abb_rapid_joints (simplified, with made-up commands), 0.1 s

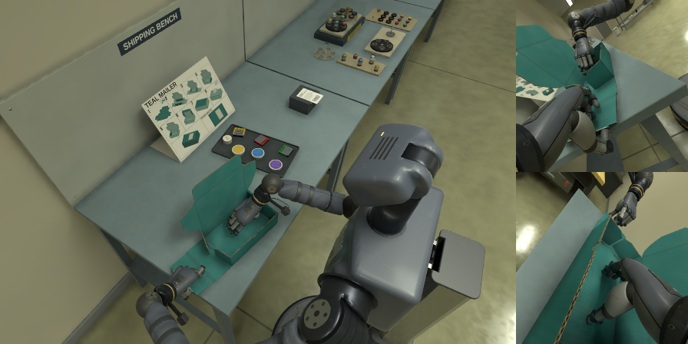R joints 6 14 -16 107 -142 75 127, 469 -108 16, 21 -6 -98, 35 94 2, 87, tips 13 -4 125, 20 98 125, 4 99 125, -12 100 122, -27 98 105. L joints 42 38 -58 67 114 -67 -92, 508 166 6, -3 -28 -96, 9 96 -28, 29, tips 15 -16 107, 16 -77 108, 6 -43 74, -10 -40 66, -22 -39 60. Torso joints 795. Base. Camera 107 454 1152, 30 -56 -77, -88 -47 -1
T_ROB_R: MoveAbsJ [6.3,13.8,-15.9,106.7,-142.3,75.1,127.0], v10, fine, tool0;
T_ROB_R: g_MoveTo 87.1;
T_ROB_R: Set_thumb [12.8,-4.1,125.0];
T_ROB_R: Set_index [19.9,97.5,125.5];
T_ROB_R: Set_middle [4.4,98.6,125.3];
T_ROB_R: Set_ring [-12.1,100.0,121.7];
T_ROB_R: Set_little [-27.4,98.5,105.4];
T_ROB_L: MoveAbsJ [42.5,38.5,-58.5,67.1,113.5,-67.4,-92.0], v10, fine, tool0;
T_ROB_L: g_MoveTo 28.9;
T_ROB_L: Set_thumb [15.4,-16.1,107.0];
T_ROB_L: Set_index [16.3,-76.5,107.8];
T_ROB_L: Set_middle [6.2,-43.4,74.3];
T_ROB_L: Set_ring [-9.8,-40.2,66.0];
T_ROB_L: Set_little [-21.6,-39.0,60.0];
Set_torso [795.2];
Set_base [0.0,0.0,0.0];

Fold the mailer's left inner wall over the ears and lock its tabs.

T_ROB_R: MoveAbsJ [6.4,13.7,-16.3,105.2,-142.9,74.8,126.7], v80, fine, tool0;
T_ROB_R: g_MoveTo 86.4;
T_ROB_R: Set_thumb [14.8,-3.5,125.3];
T_ROB_R: Set_index [20.9,98.1,125.5];
T_ROB_R: Set_middle [4.6,98.6,125.3];
T_ROB_R: Set_ring [-12.1,100.2,121.7];
T_ROB_R: Set_little [-27.6,99.5,105.2];
T_ROB_L: MoveAbsJ [43.1,38.9,-58.4,69.3,113.3,-67.4,-89.6], v100, fine, tool0;
T_ROB_L: g_MoveTo 26.2;
T_ROB_L: Set_thumb [16.4,-18.4,106.4];
T_ROB_L: Set_index [16.3,-76.7,107.8];
T_ROB_L: Set_middle [6.1,-43.5,74.7];
T_ROB_L: Set_ring [-9.9,-40.3,65.8];
T_ROB_L: Set_little [-21.4,-39.1,60.1];
